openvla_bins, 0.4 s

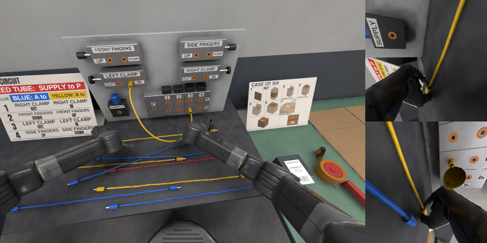R 148 45 775, 69 37 62, -13 -78 62, 10, tips 13 29 124, 15 65 125, 7 43 74, -10 40 67, -22 39 60. L -405 99 726, -71 51 49, 13 77 -62, 10, tips 13 -29 124, 15 -65 125, 7 -43 74, -10 -40 67, -22 -39 60. Base. Head 0 48. Camera 620, 0 -67 -74

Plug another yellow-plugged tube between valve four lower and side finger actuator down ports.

128 128 128 128 128 128 11 128 132 128 128 124 128 128 128 128 128 128 128 128 128 128 128 128 128 128 128 128 9 128 124 128 128 131 128 128 128 128 128 128 128 128 128 128 128 128 128 128 128
